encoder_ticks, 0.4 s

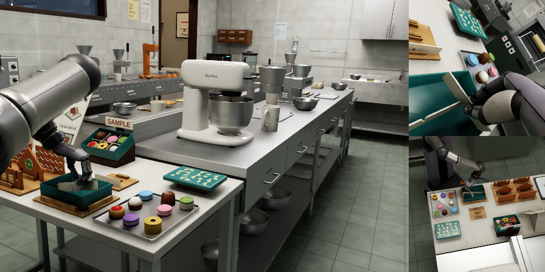R joints 111 20 48 85 92 94 -33, 524 -163 66, -1 -7 -100, -2 -100 7, 0, tips 13 35 104, 17 45 105, 4 44 104, -10 42 102. Torso joints 789. Base. Camera -407 -485 441, 97 -2 -25, -1 -100 4
3310,2278,2593,3018,3095,3114,1677,0,13,35,104,17,45,105,4,44,104,-10,42,102,789,0,0,2048

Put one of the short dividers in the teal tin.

3247,2232,2604,2885,3178,3168,1763,0,13,47,99,17,36,101,4,42,103,-10,42,102,789,0,0,2048
